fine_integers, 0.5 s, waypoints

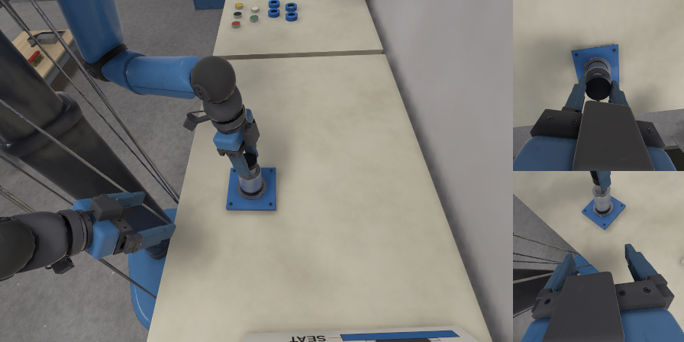R 236 24 173, 4 70 -71, 100 -5 0, 94. L 279 253 131, 16 6 -99, 34 -94 0, 44. Base. Camera 558 10 634, -40 39 -83, 76 64 -7
23627,2392,17256,-18133,-17230,-7530,9400,27920,25252,13110,-30552,-5384,-2651,4357,0,0,0

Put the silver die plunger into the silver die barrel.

23648,2396,17251,-18133,-17227,-7525,9400,27927,25252,13103,-30560,-5390,-2598,7957,0,-5,-1
